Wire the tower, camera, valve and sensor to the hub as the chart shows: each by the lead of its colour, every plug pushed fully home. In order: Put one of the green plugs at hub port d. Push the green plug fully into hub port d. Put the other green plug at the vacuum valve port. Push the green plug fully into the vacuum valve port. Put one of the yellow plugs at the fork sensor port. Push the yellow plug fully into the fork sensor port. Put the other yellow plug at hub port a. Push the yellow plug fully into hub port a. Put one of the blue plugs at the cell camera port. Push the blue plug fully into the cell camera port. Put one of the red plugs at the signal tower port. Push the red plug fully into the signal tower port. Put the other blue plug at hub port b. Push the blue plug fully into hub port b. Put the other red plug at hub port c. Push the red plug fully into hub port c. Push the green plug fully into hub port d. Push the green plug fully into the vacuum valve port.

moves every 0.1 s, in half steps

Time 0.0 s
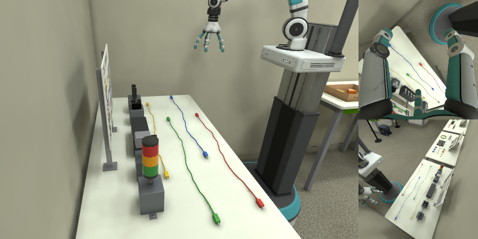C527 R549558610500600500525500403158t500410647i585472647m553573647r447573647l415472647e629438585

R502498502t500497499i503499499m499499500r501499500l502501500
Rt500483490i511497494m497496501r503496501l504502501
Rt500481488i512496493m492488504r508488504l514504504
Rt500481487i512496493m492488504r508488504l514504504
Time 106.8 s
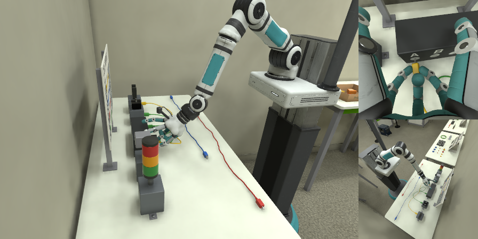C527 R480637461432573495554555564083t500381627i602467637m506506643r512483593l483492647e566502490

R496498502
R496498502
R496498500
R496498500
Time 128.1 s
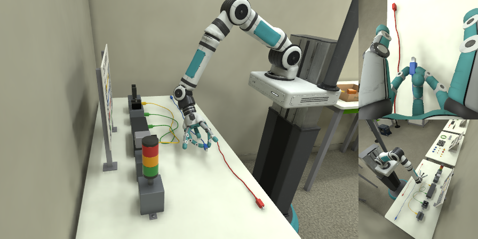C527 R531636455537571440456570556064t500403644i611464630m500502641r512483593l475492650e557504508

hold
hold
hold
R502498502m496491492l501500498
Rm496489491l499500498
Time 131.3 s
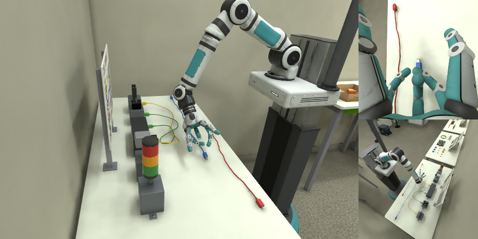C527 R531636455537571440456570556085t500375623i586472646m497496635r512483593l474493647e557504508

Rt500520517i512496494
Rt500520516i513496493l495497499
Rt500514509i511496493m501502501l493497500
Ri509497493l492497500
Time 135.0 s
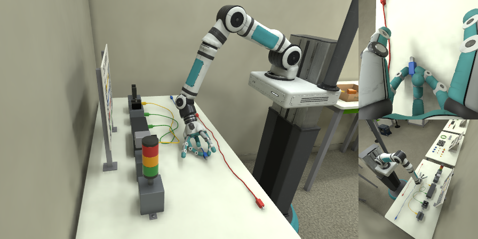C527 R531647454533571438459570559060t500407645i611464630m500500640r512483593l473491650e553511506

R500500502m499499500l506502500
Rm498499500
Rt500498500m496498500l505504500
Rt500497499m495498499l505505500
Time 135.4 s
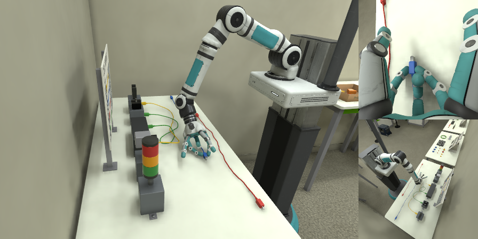C527 R531647454534571438459570559061t500406645i611464630m500499641r512483593l474490651e553511506

R502498500t500496499m495499498l505507499
R504492500m494499496
R504486498m496502497l506507498
R502480498m497503498
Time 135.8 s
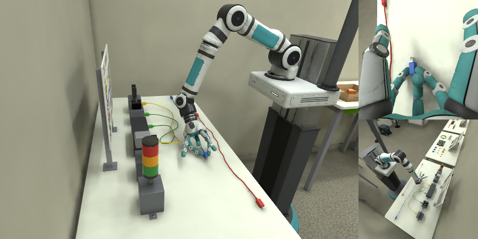C527 R531645453533571439459570559064t500403644i611464630m500501641r512483593l473495652e554510506

R502474498l507504498
R504472498m497498496l506504498
R502472498m496494494l505504499
R502474500m496490493l506505499
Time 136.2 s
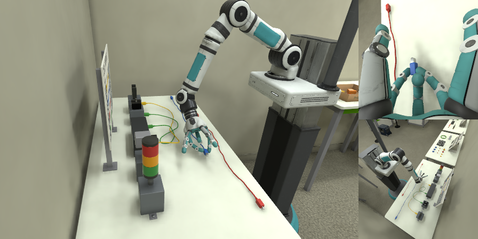C527 R531640452533572438459570559064t500403644i611464630m500502640r512483593l473497653e556506506

R502476500
R502478498
R502482500
hold
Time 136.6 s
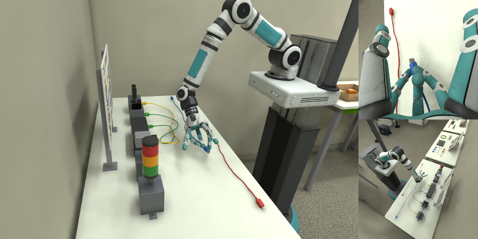C527 R531636452533572439459570559067t500403644i611464630m499494635r512483593l474501653e558503506

R500496502
hold
hold
R505496489498498500500
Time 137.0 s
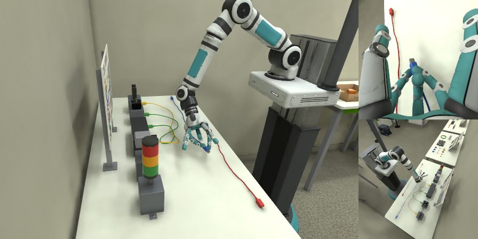C527 R531636452533571438459570559067t500403644i611464630m499493635r512483593l474501652e558503506

R509494475498494502500
R510492467498492504500
R510492463498490504500
R508492461498490504500
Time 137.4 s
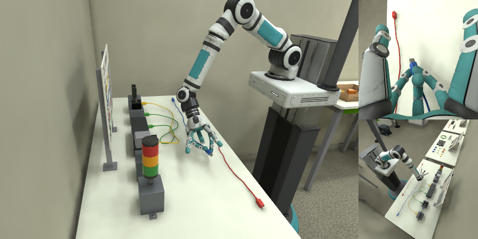C527 R533635444536572440454569555067t500403644i611464630m499493635r512483593l474501652e560503502

R507492459498490504500
R507490455499494508500
R507490453503498510500
R505490457510508513500
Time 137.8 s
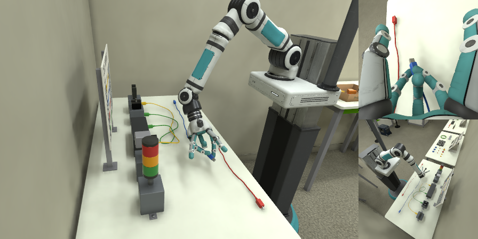C527 R534634434533575442448565555067t500403644i611464630m499493635r512483593l474501652e563502496

R504492461514518515500
R503492470514522517500
R501492476514524517500
R498492480514526517500
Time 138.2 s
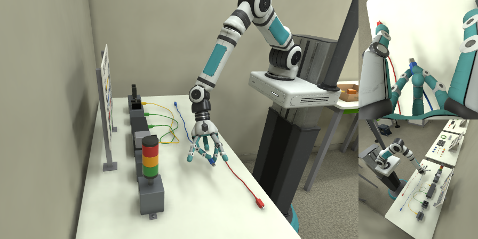C527 R534633427515583447452553570067t500403644i611464630m499493635r512483593l474501652e570496492

R496494484514526517500
R497496490514526517500
R497496492512526517500
R496498496512526517500
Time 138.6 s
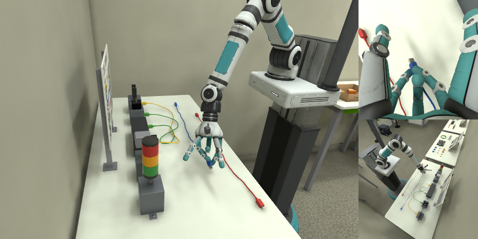C527 R532633424495589455461540583068t500403644i611464630m498493635r512483593l475502652e577491488

R492496501512526517500
R490498501510526517500
R488498501510528517500
R486498504510528517500
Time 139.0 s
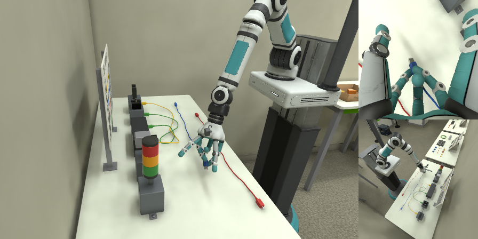C527 R529633425476590465475529592068t500403644i611464630m498493635r512483593l475502652e582489485

R484498504508526517500
R483502506508526517500
R483502508508528519500
R483500506508528519500
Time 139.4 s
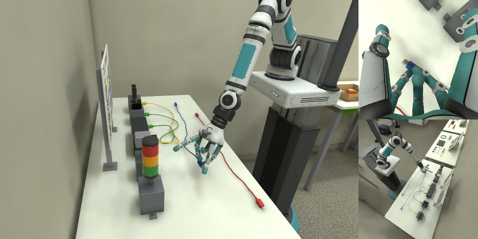C527 R524633426458588477491522597068t500403644i611464630m498493634r512483593l475502652e585490481

R483500506506528519500
R483502508506526519500
R483500506507526521500
R485500506505526522500
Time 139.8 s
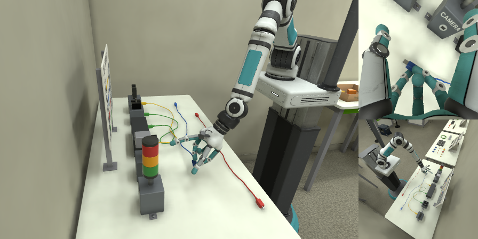C527 R519633427443581491508517598068t500403644i611464630m498492634r512483593l475502652e587494475

R485502506505526522500
R483502506505526522500
R485502508505526522500
R485502508503524522500
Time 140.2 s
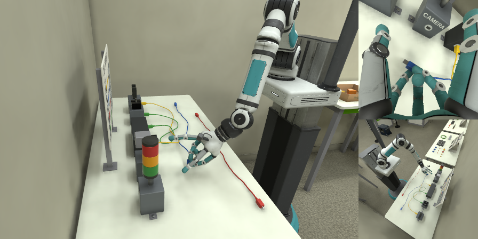C527 R515634429430571505524517596068t500403644i611464630m498492634r512483593l475502652e588500469

R485502508503524522500
R483502510501524522500
R483502508501524522500
R485502506501524522500
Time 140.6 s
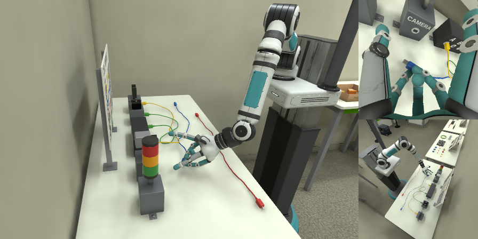C527 R511635430422560519538521590068t500403644i611464630m498492634r512483593l475502652e588508463

R484504504499524522500
R482504502499524524500
R480502498497522523500
R473500493494516517500
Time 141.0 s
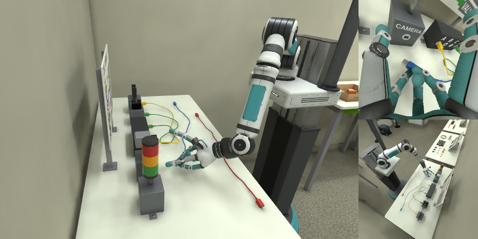C527 R506635430418547531549530582068t500403644i611464630m498492634r512483593l475502652e587519458

R467500490493510511500
R465500490493506507500
R471500489494504505500
R483498494496502504500
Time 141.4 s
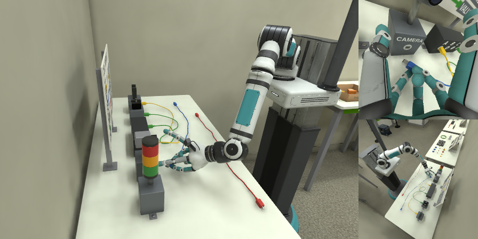C527 R499636427417545534551536578068t500403644i611464630m498492634r512483593l475502652e584525458

R496498498
hold
hold
R511498505502498498500
R521498506504496496500
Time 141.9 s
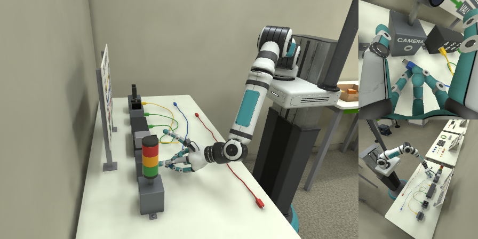C527 R500636427417545533550536579068t500403644i611464630m498492634r512483593l475502652e584525458

R527498507503496490500
R529498507500496484500
R527496507495494476500
R525496507493494473500
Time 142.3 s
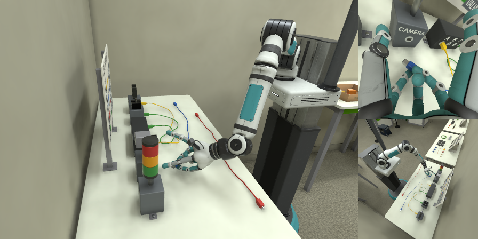C527 R506636428421554530551530581068t500403644i611464630m498492634r512483593l475502652e586518459

R521496508493494471500
R519498508490492469500
R519496506488492469500
R521496506487492471500
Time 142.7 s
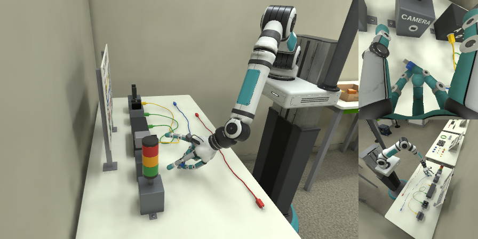C527 R510636429434572522553524582068t500403644i611464630m498492634r512483593l475502652e585508465

R523498505485492474500
R523498505483492474500
R523498505481492474500
R523500503479490476500
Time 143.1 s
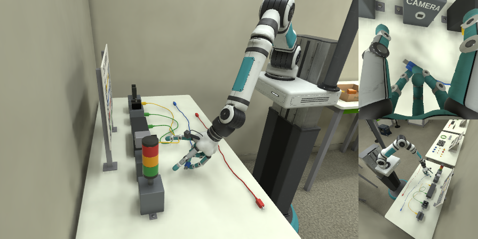C527 R515637429448585508552524582068t500403644i611464630m498492634r512483593l475502652e584501471

R521504506479490478500
R521508504480492480500
R515512504484494486500
R512516503491496491500
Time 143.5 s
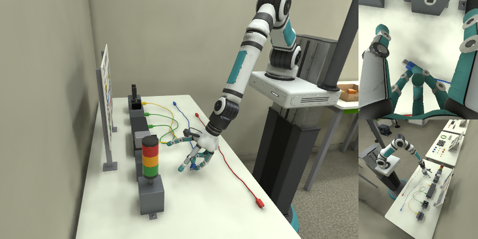C527 R519639429460591493550528582068t500403644i611464630m498492634r512483593l475502652e582497476

R506516503
R504512502
R502506502
R500504502
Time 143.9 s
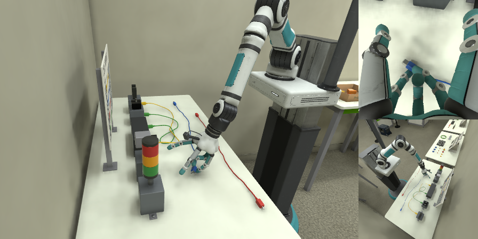C527 R520642429462592492550528582068t500403644i611464630m498492634r512483593l475502652e581499475

hold
R500502504
hold
hold
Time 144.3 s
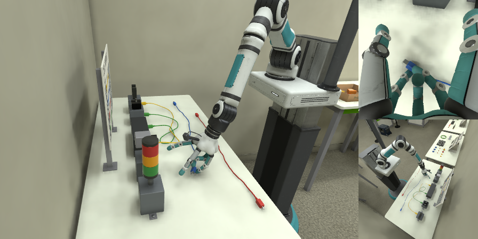C527 R520643429462592492550528582068t500403644i611464630m498492634r512483593l475502652e581499475

R502498502m502510507l505500499
Rm500514508l505502498
Rt500493496m500515508l493498501
Rt500482488m499515507l495497500
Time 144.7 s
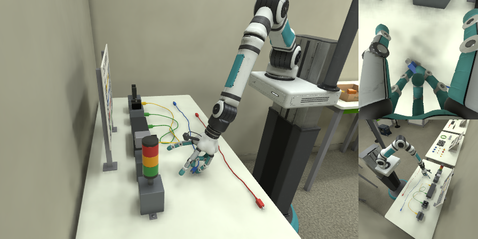C527 R520643429461592492550528582065t500402643i611464630m502502642r512483593l474503652e581499475

Rt500481486m496509503l495495500
Rt500483486m496500499l497489500
Rt500487488m496490494l497489500
Rm498489494l495495500
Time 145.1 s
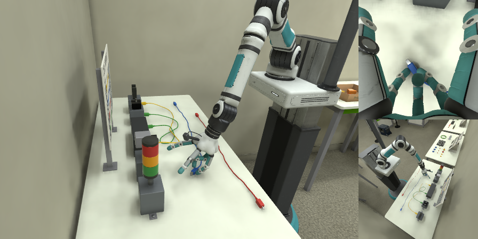C527 R520643429462592492550528582083t500379627i611464630m498507643r512483593l470493652e581499475

Rm498491495l494500499
Rt500500499m498495497l492504499
Rl498502498
Rl500499498
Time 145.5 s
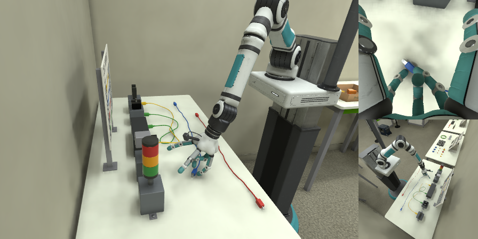C527 R520643429461592492550528582082t500378626i611464630m496498638r512483593l463494651e581499475

Rt500496496m500499499l502496498
Rt500496496l500496498
Rt500496496l500496498
Rt500497497
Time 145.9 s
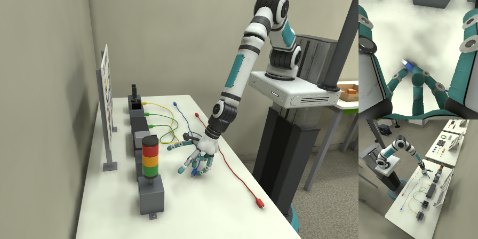C527 R520643429462592492550528582083t500378625i611464630m496497637r512483593l465490648e581499475

R503498508t500497497l500499498
R504498514l500499499
R501498512
R499498508
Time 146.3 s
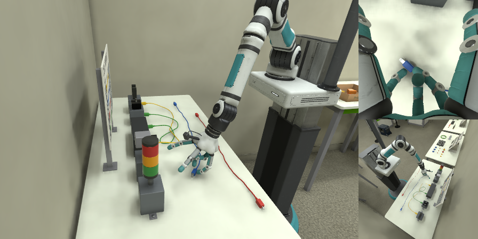C527 R520643430461592492550528582085t500375622i611464630m496496637r512483593l465489647e581499476

R499494506
R499492506
R496490504
R496492504
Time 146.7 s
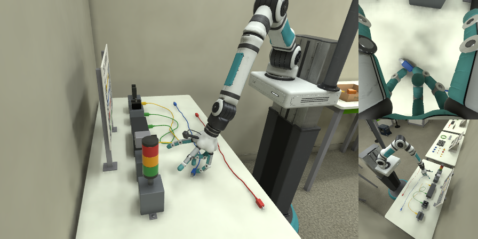C527 R520642431462592492550528582085t500375622i611464630m496496637r512483593l465489647e581498477

R496492504
R497492506
R495492507
R495492507
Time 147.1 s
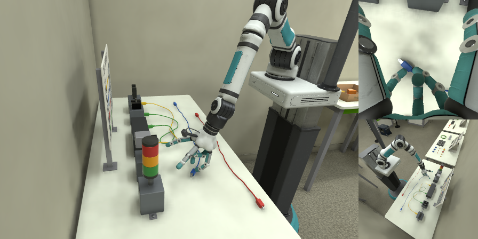C527 R518641432461592492550528582085t500375622i611464630m496496637r512483593l465489647e581497477

R495494507
R494494505
R494496505
R494496505
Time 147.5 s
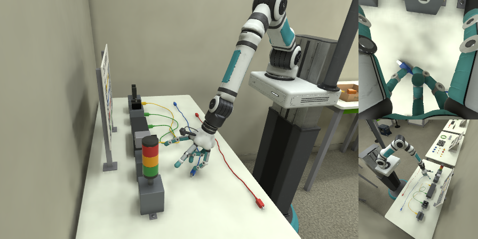C527 R517640432462592492550528582085t500375622i611464630m496496637r512483593l465489647e580497478

R494496505
R494496505
R493498507
R493498507
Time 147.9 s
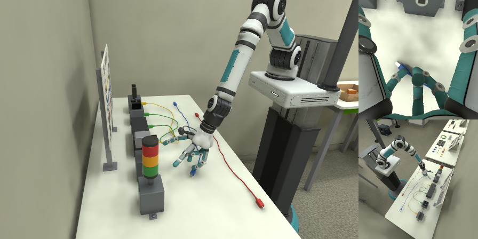C527 R515640433462592492550528582085t500375622i611464630m496496637r512483593l465489647e579497479

R493498507
R494498505
hold
hold
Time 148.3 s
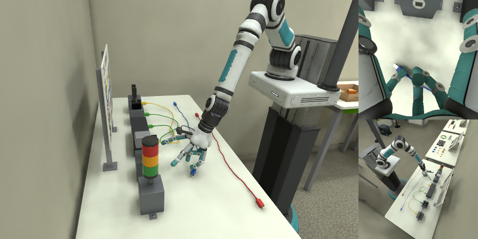C527 R514640434462592492550528582085t500375622i611464630m496496637r512483593l465489647e579498479

hold
R504500500
R508502497
R506502497
R504504500
